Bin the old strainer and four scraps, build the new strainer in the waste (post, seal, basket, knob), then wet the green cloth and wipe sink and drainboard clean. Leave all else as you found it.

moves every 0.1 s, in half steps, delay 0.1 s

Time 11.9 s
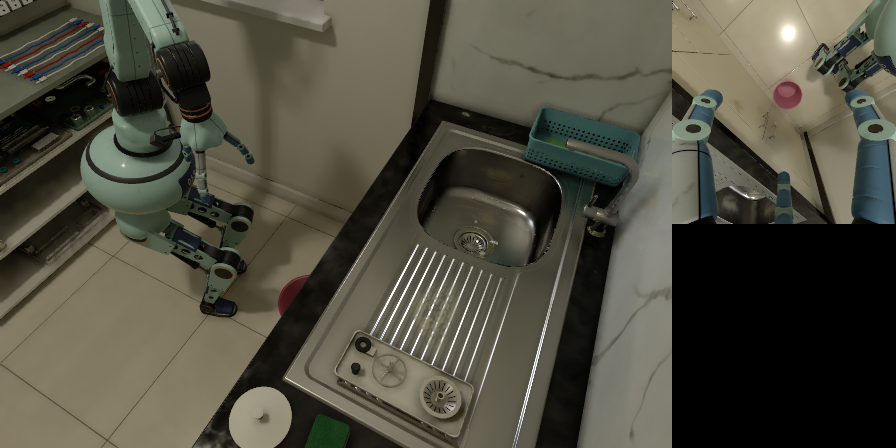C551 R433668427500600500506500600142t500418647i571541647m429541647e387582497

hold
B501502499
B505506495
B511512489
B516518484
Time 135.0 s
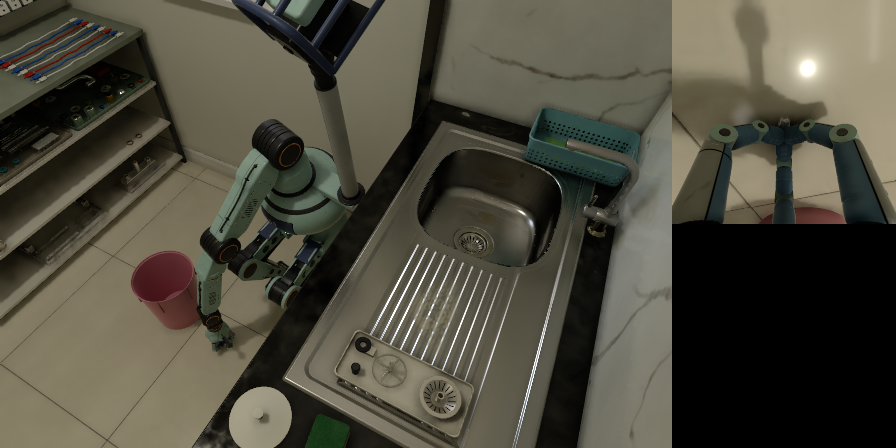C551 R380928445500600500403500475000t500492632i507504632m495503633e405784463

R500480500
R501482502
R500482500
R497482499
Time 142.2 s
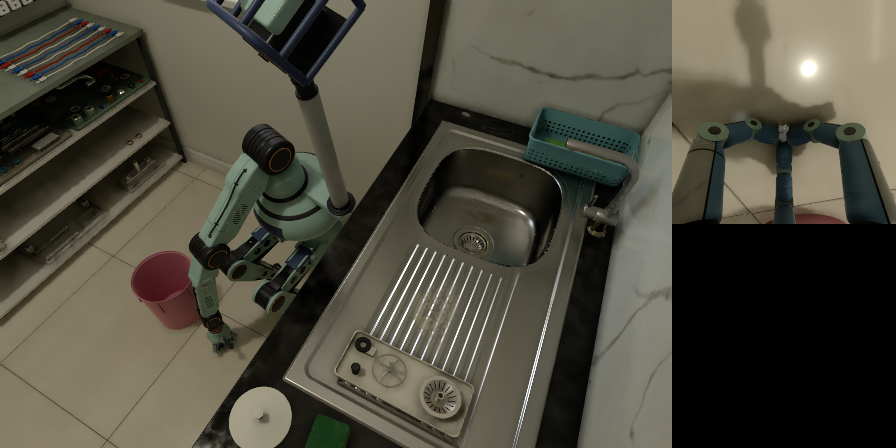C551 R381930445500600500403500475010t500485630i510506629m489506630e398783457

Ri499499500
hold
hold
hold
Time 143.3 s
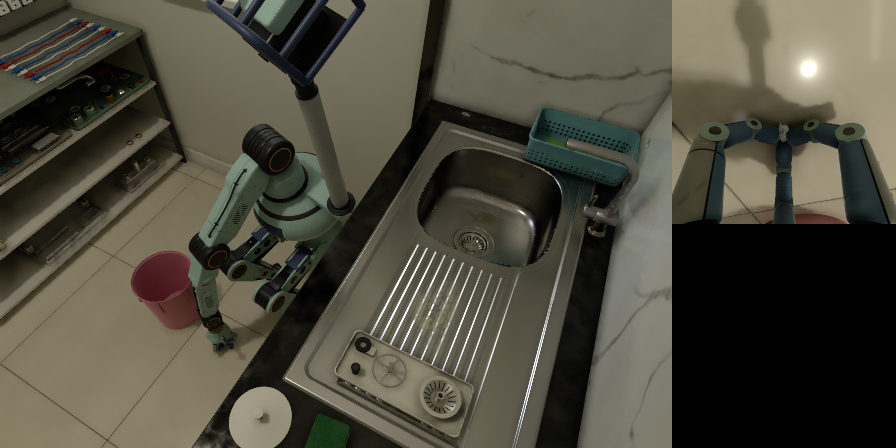C551 R381930445500600500403500475009t500486630i510506630m489506630e398783457

R497488499
R500484500t500502499i498498499m502499499
R502482499t500502499
R502482499
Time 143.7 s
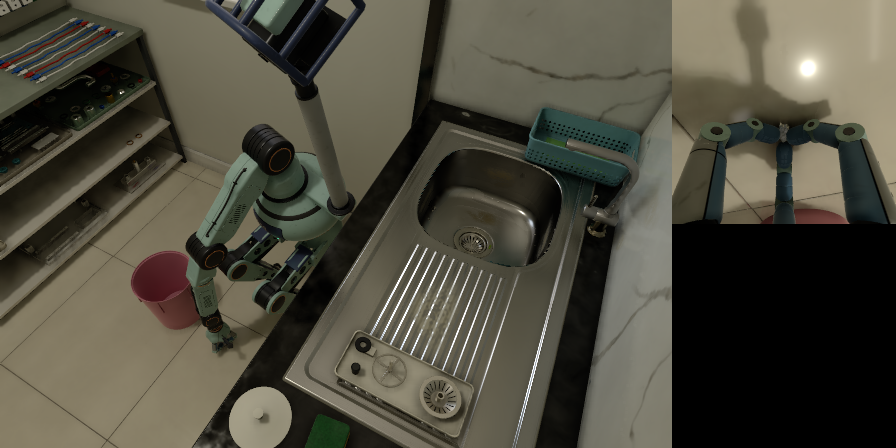C551 R381928445500600500403500475009t500486631i510506630m490507630e396780455

R501482502t500503499
R500482500
R500482500499500498500
R500480500
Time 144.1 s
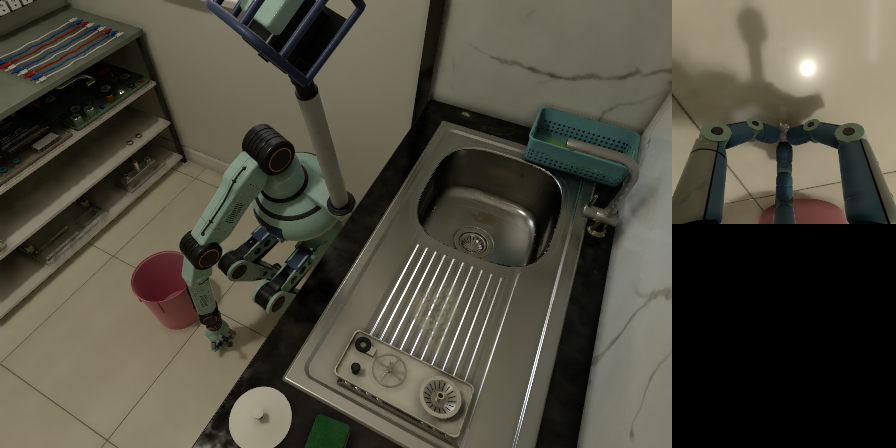C551 R381924444500600500403500475009t500487631i510506630m490507630e393775452

R500482500
R501490502
R501496502
hold
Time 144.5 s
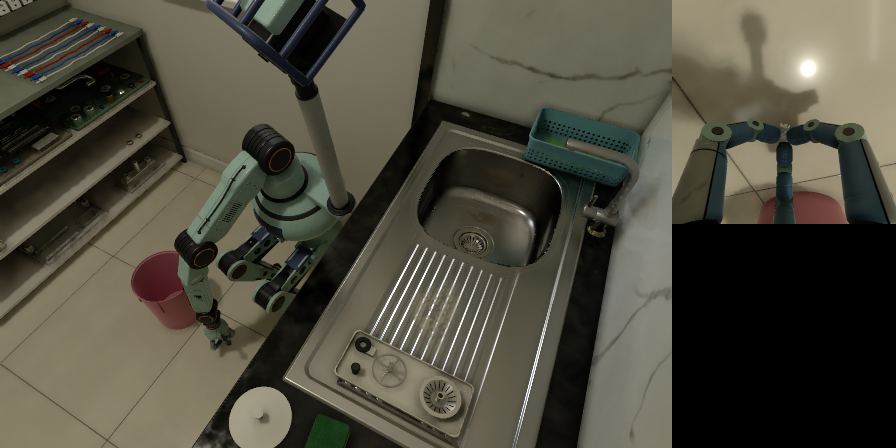C551 R381921444500600500403500475009t500487632i510506631m490507630e391772451

hold
R499488498502500499500
R496476498502500496500
R495466496504500495500
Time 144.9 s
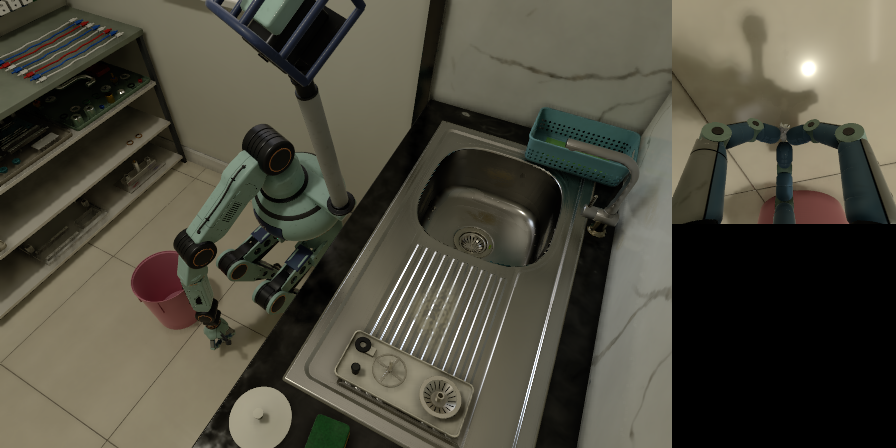C551 R381919444501600500403501475009t500487632i510506631m490507630e390771450

R496458493506500494500
R496454493507500493500
R494454494507500493500i497497499m502499500
R494454494506500491500
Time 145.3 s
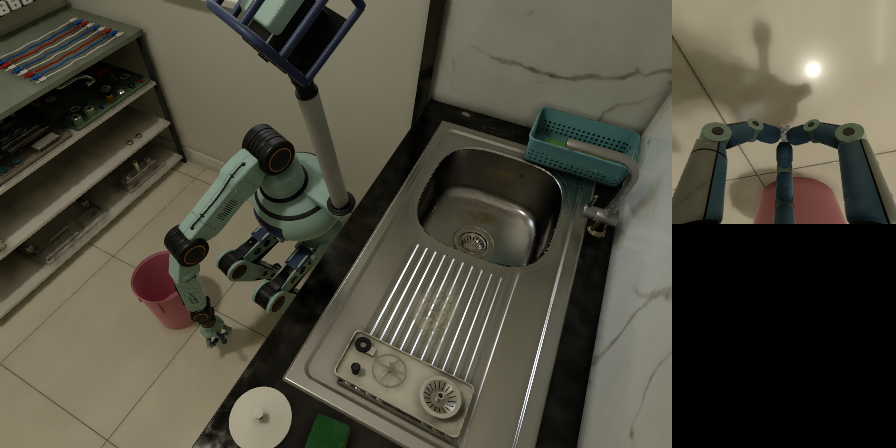C551 R380911443505600503403505475009t500487632i510506631m490507630e387762446

R495454496505502492500
R493450497506502494500
R493444497506500494500t500504498i497497498m503499499
R493434497
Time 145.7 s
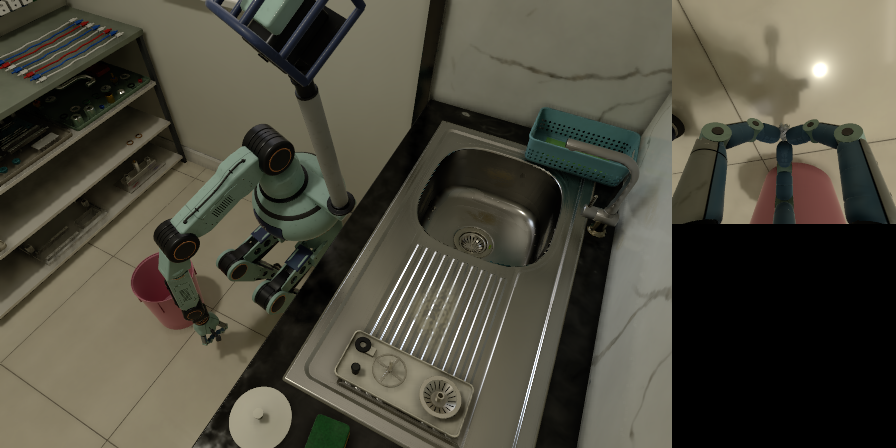C551 R379900442509599507403511476008t500487632i509506631m490506631e383752443

R492424498
R490418499501500497500
R491416501502500496500
R491416501
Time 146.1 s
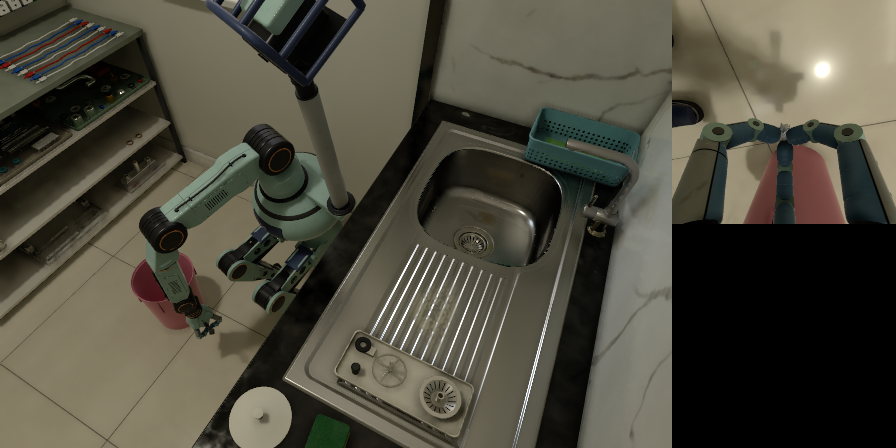C551 R377884441511599509404513476008t500487632i509506631m491507632e379735440

R488416500
R489418502
R490414504502500496500
R485418509
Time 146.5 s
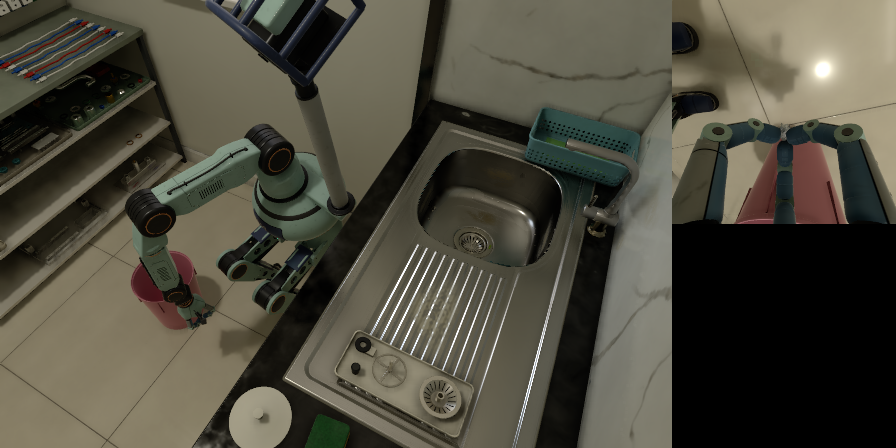C551 R374865441512599509404514476008t500487632i509506631m491507632e377716440

R474424518
R464440534500500500500
R453454545498500501500
R445474552497500502500
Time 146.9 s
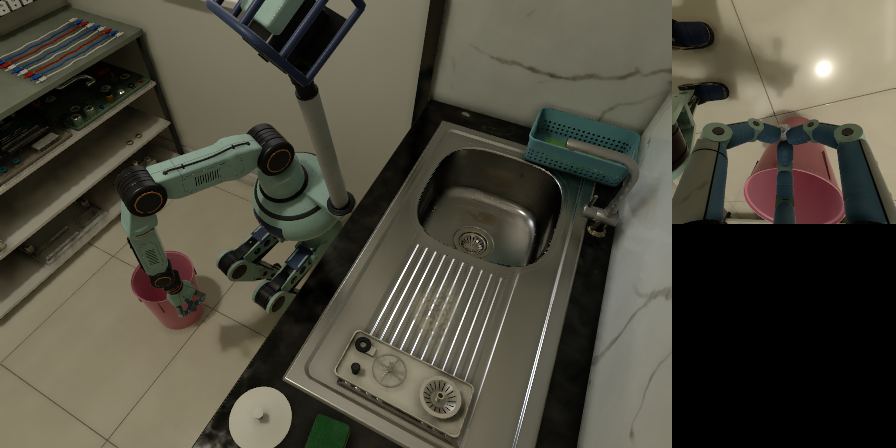C551 R369848446513599509404515476008t500487632i509506631m491507632e375701445

R443490556498500504500
R441498557498500504500
R442500559497500502500
R443500561496500505500
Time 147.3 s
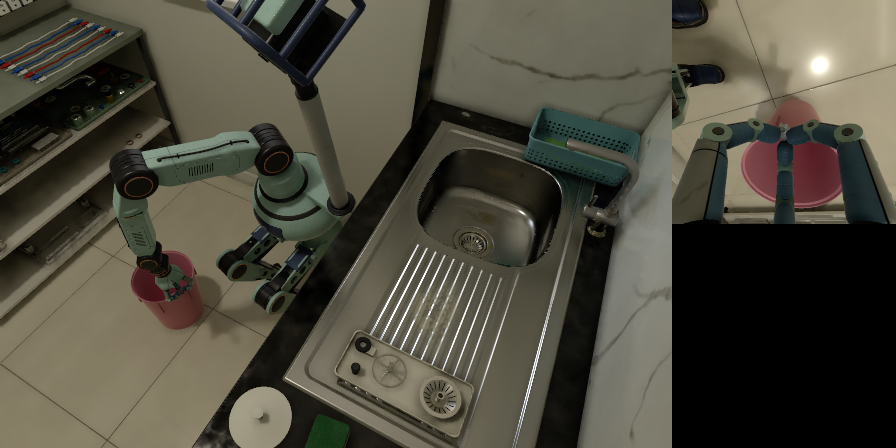C551 R356845458511599507404512476008t500487632i509506631m491507632e368698455

R445500560496500505500
R443502561498500504500
R441502560498500504500
R441502560496500505500
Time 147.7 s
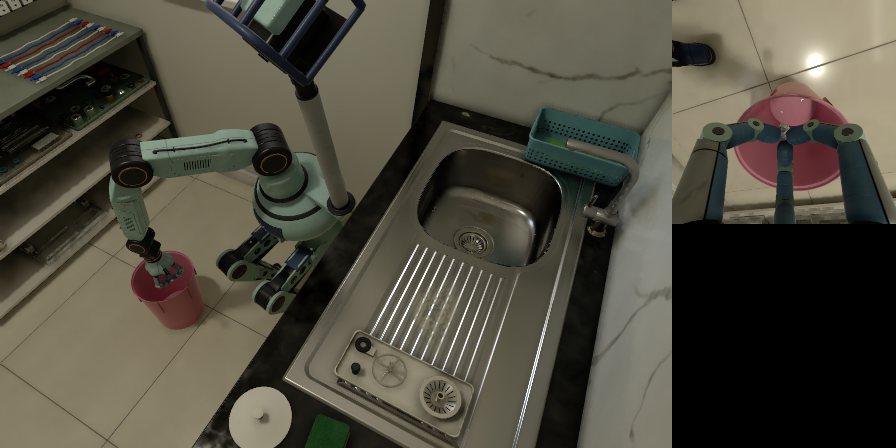C551 R344845471508600504403509476008t500487632i509506631m491507632e362699467

R443502561495500503500
R455502549497500502500
R469500533499500503500
R486500516
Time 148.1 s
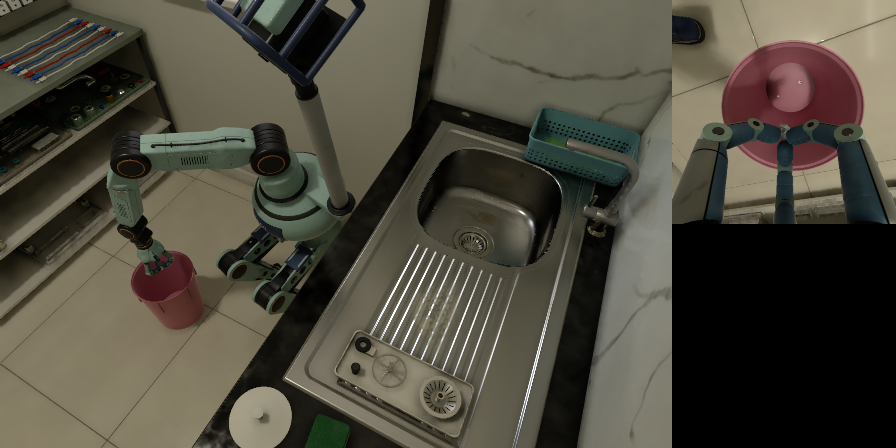C551 R332845483507600500403506475008t500487632i509506631m491507632e358701478

hold
R500500500
hold
Rt500503499i498497498m501499499
Rt500501499i499499499
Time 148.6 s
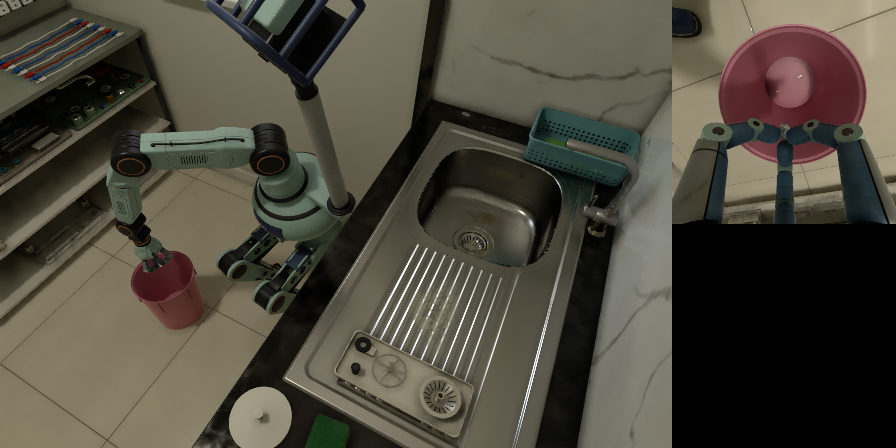C551 R330845485506600501403506476008t500487632i509506631m491507632e358702479

Rt500499500i501501500m499501500
Rt500496500i503502500m497502500
Rt500494500i505503500m495503500
Rt500494500i507503500m493503500
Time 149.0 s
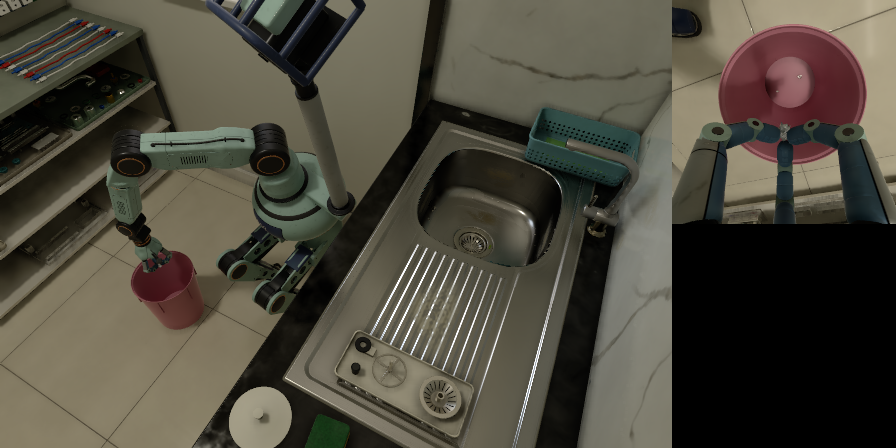C551 R330845485505600501403505476010t500486632i510507631m490507632e358702479

Ri505502501m495502501
hold
Rm498500501
Ri501500501
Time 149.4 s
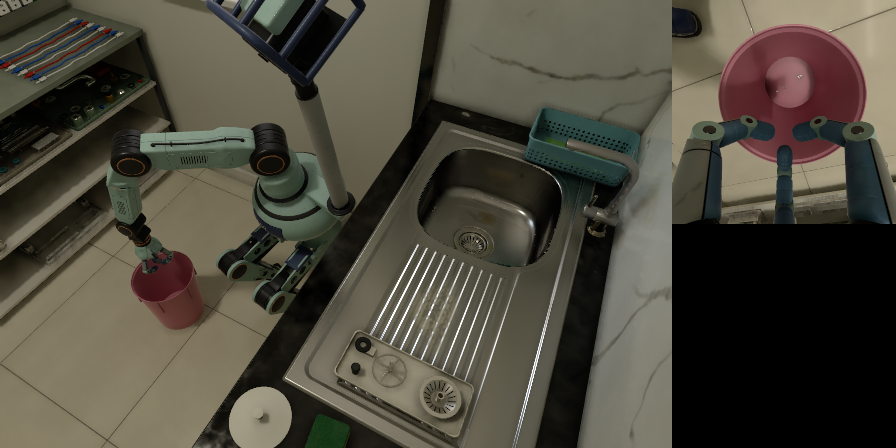C551 R330845485505600501403505476022t500480632i516510632m484510632e358702479

hold
hold
hold
hold
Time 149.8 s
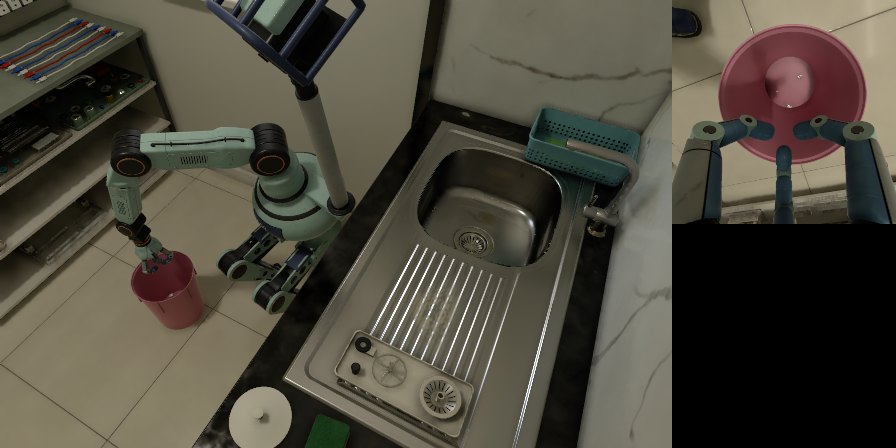C551 R330845485505600501403505476024t500480632i517510633m483510633e358702479

hold
hold
hold
R498498501
R497490502e501490502
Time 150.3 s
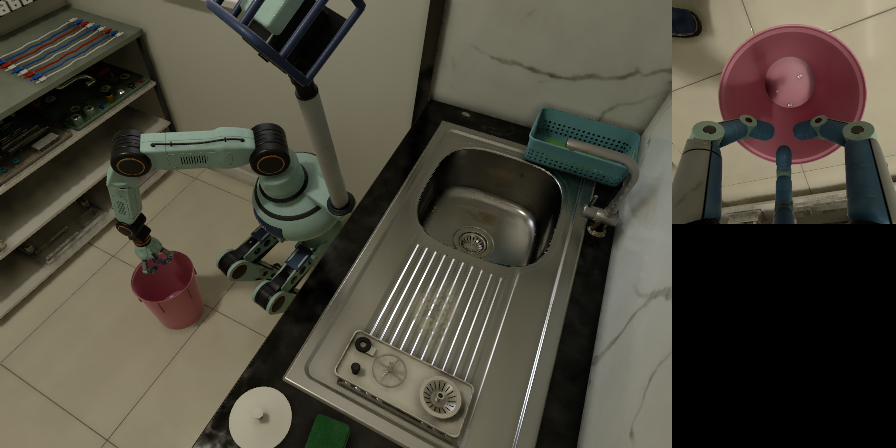C551 R330845485506600501403506476024t500480632i517510633m483510633e358702479

R498478501e502478503
R500464500e505466504
R500454500e508456505
R500444500e509446506
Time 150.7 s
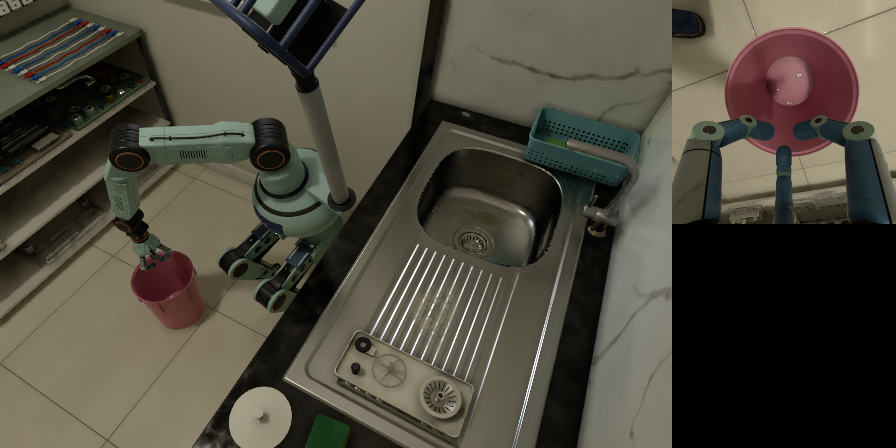C551 R329839485505600501403505476024t500480632i517510633m483510633e359697480

R500438500e509442506
R500444500498500501500e507446507
R499454498e507456507
R500458500e507460507
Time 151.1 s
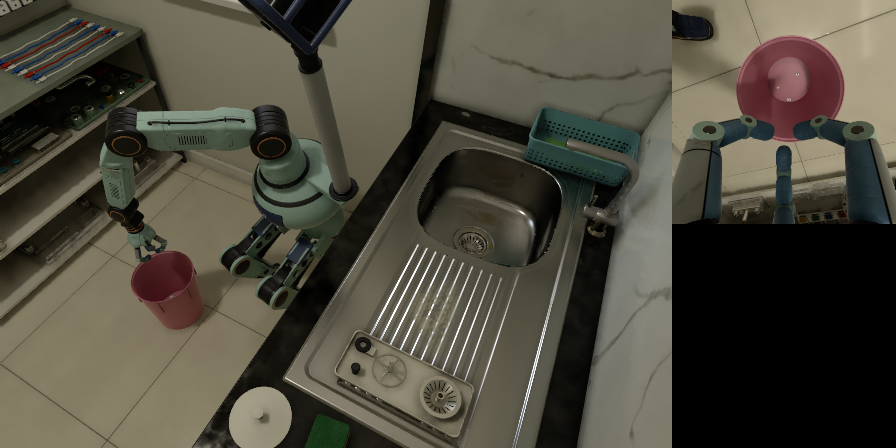C551 R330826485505600500403505476024t500480632i517510633m483510633e361685481

R500458500e503460505
R500460500e506460506
R499464498e503466505
R499462498e502464503
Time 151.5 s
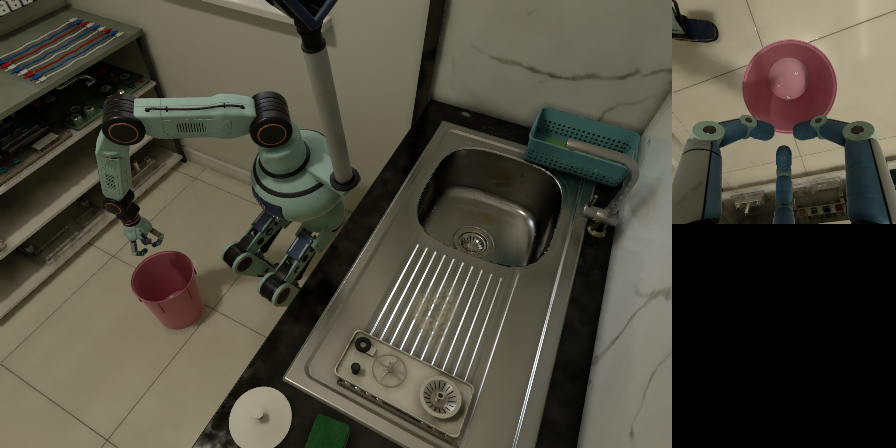C551 R329817485505600500403505476024t500480632i517510633m483510633e362676483

R500460500e502462503
R500464500e502466503
R500468500e501468502
R500468500e501468502
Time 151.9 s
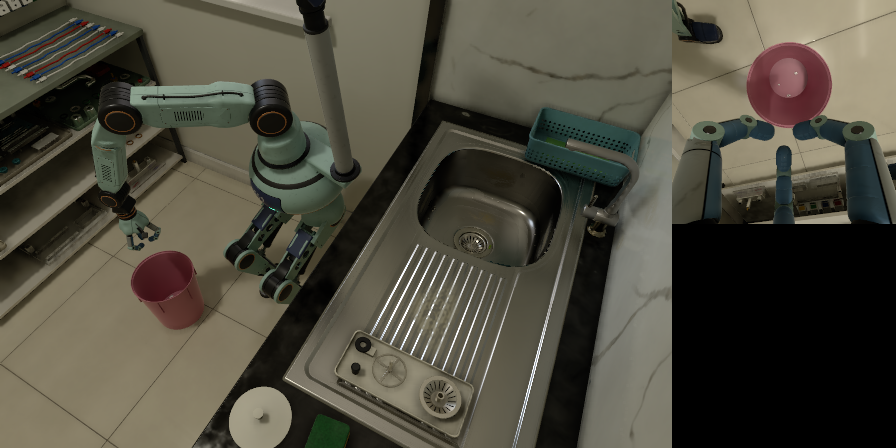C551 R329809485505600500403505476024t500480632i517510633m483510633e362668483

R500468500e501468502
R500470500e499472503
R500474500502500499500e498474501
R500484500e498484501
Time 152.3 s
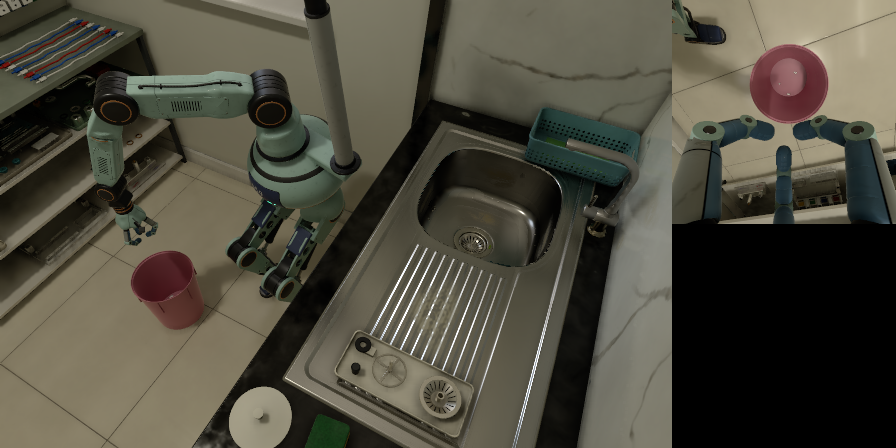C551 R329802485505600500403505475024t500480632i517510633m483510633e362661484

hold
R503500501
hold
hold
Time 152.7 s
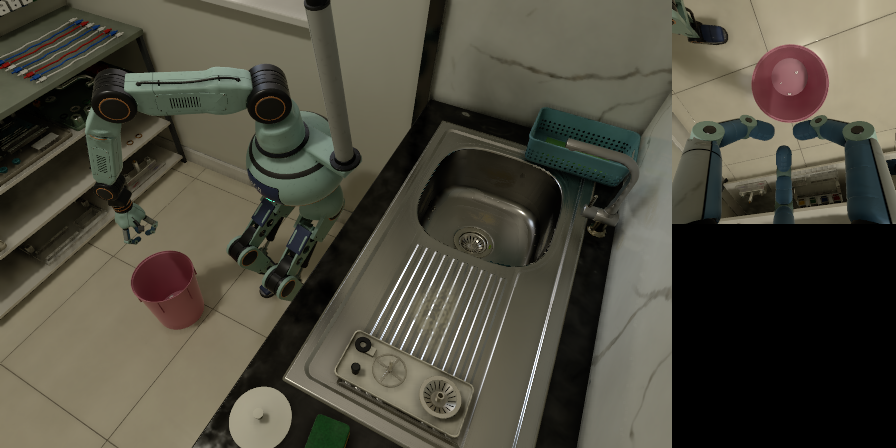C551 R329801485505600501403505476024t500480632i517510633m483510633e362659484

hold
R500474500
R500446500
R500420500498498501500
R500402500
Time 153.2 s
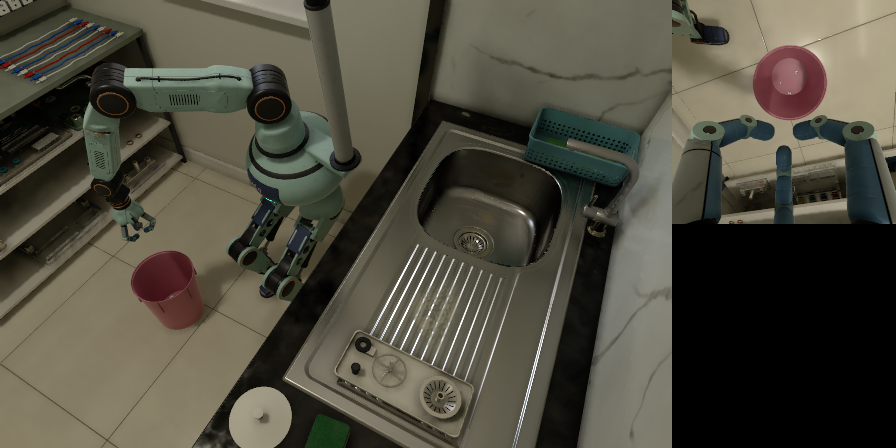C551 R329795485505600501403505476024t500480632i517510633m483510633e363654484

R500394500501498502500
R500392500501498502500
R501394502500498500500
R499390503500498500500
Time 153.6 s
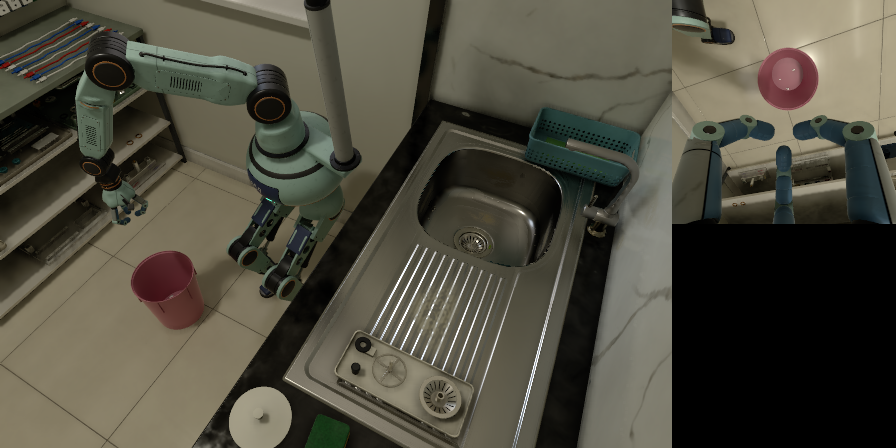C551 R330772485503600500404503474024t500480632i517510633m483510633e370634485

R501390502500498500500
R502392499500498500500
R500392500500498500500
R501394502
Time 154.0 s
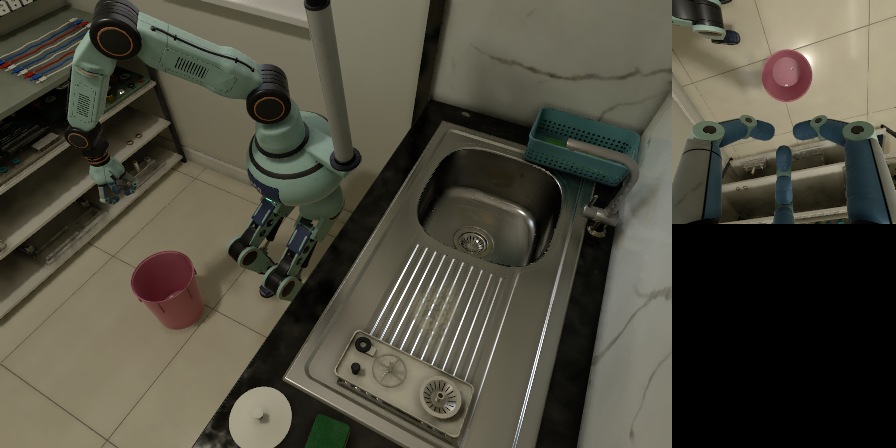C551 R330748485502600500404502472024t500480632i517510633m483510633e380615486

R498394501500498500500
R498396501
R498396501500498500500
R498394501500498500500
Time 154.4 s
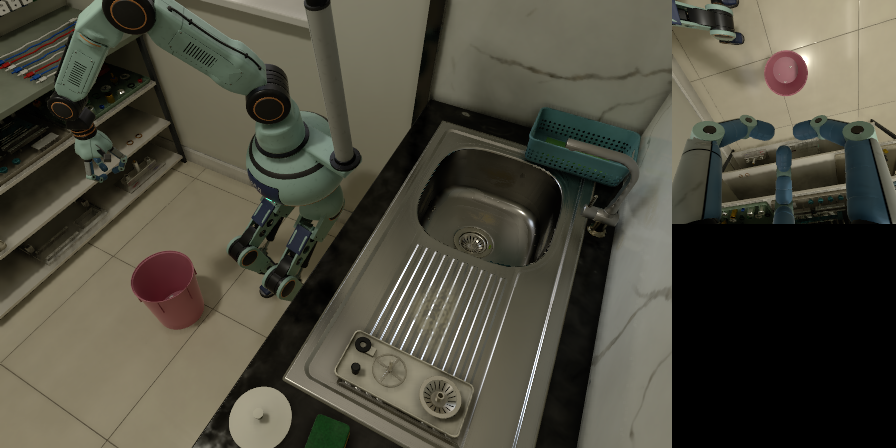C551 R330724486501600500404501471024t500480632i517510633m483510633e393602488

R498392501500498500500
R501398502500498500500
R500420500500498500500
R501446497500498500500
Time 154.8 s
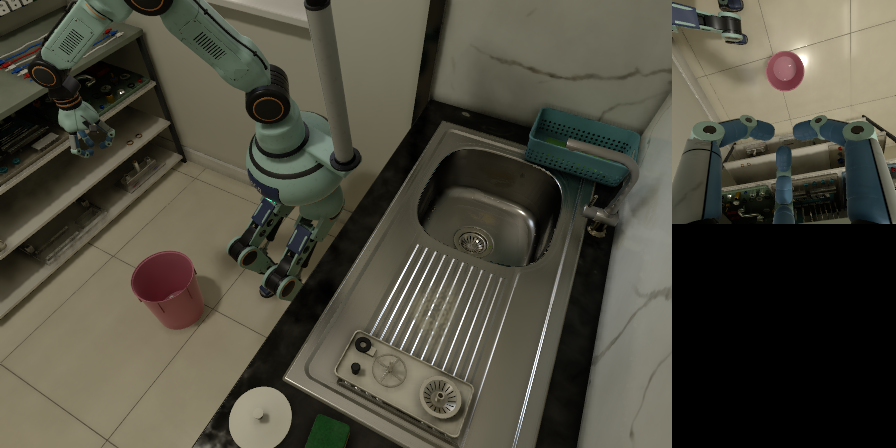C551 R330701486500600499405500469024t500480632i517510633m483510633e404593490

R499474498
hold
R500500500
hold
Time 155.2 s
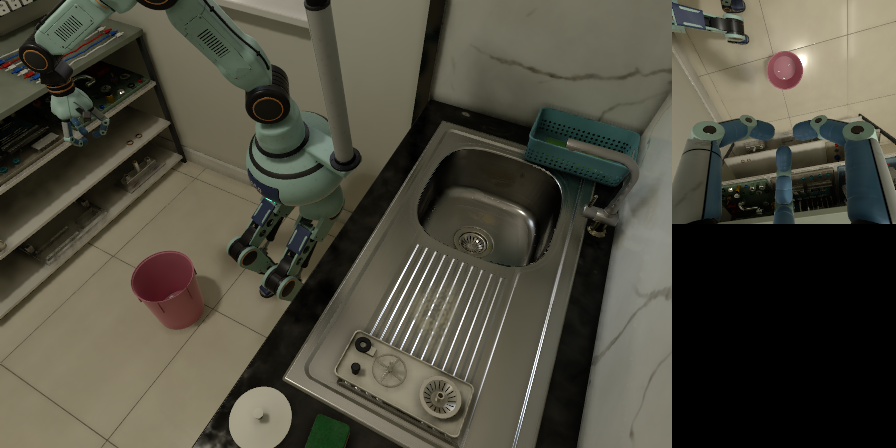C551 R330694486500600499405500469024t500480632i517510633m483510633e407591490

hold
B499500506
B499501515
B498501526
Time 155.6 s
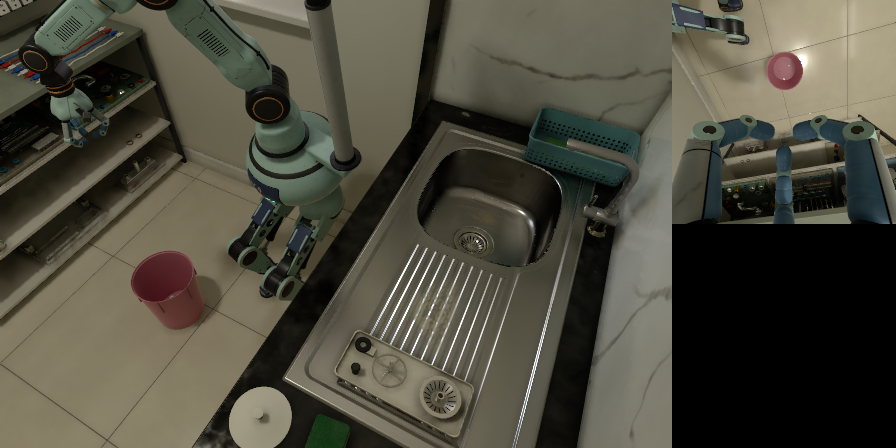C551 R330694484500600499405500467024t500480632i517510633m483510633e407591490

B497502536
B496502546
R500500500 B495503555
B494503562
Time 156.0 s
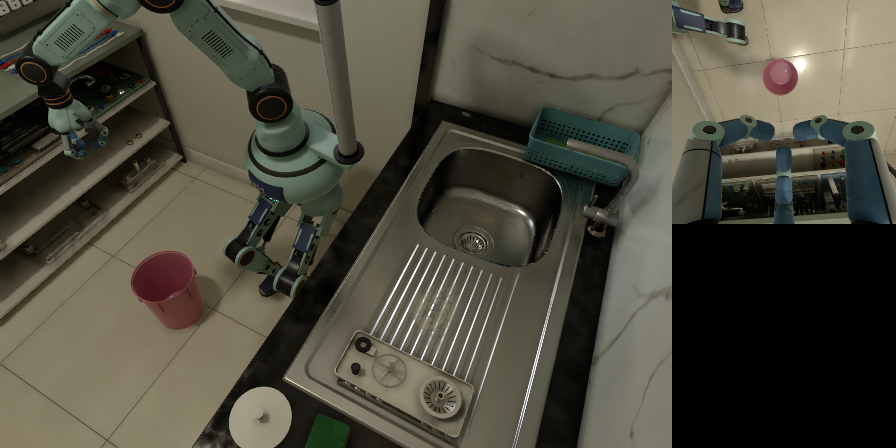C551 R334694471500600500410500456024t500480632i517510633m483510633e410591486

B494503568
B494503572
B494504574
B493504577
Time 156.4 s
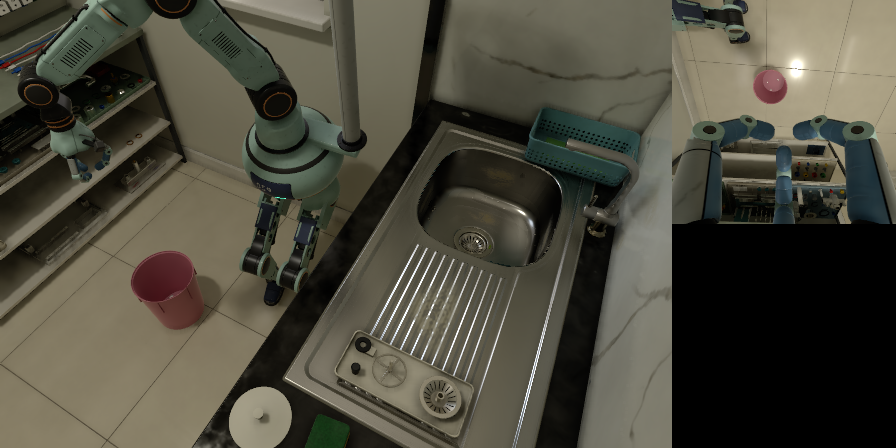C551 R345694449500600500421500438024t500480632i517510633m483510633e416592480

B493503577
B493503577
B494503573
B494503569
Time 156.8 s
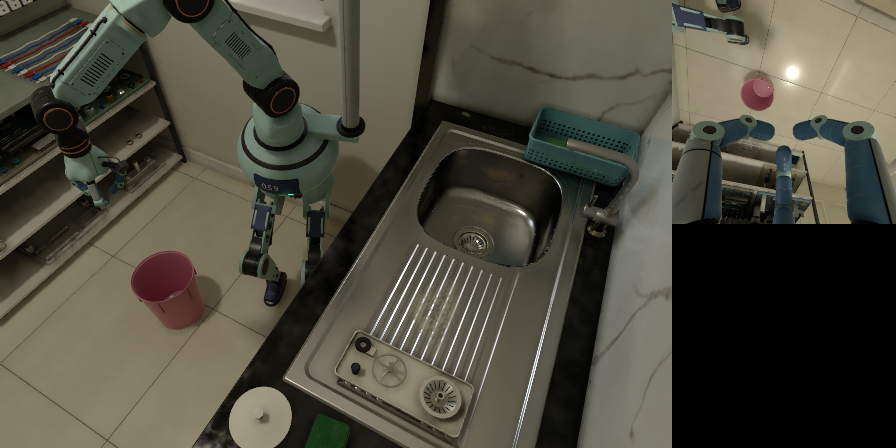C551 R363694428500600500438500421024t500480632i517510633m483510633e424592475

B494503564
B495503556
B496503549
B497502540
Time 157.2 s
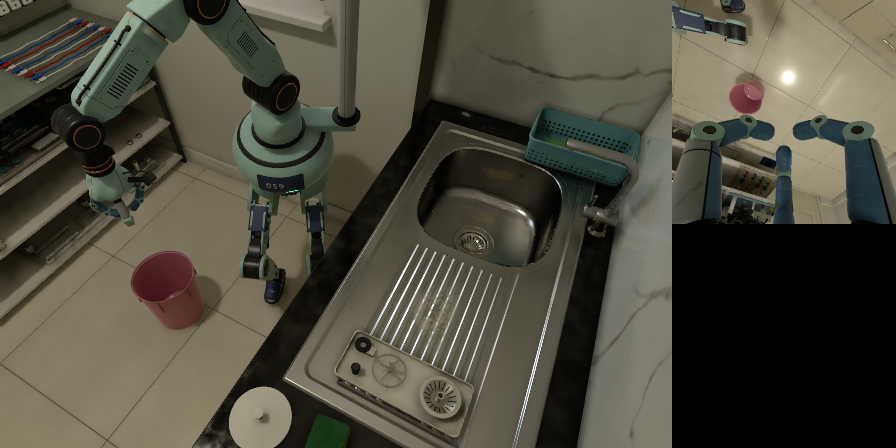C551 R380694415500600500454500411024t500480632i517510633m483510633e432592472

B497501530
B498501519
B499501509
B501501506
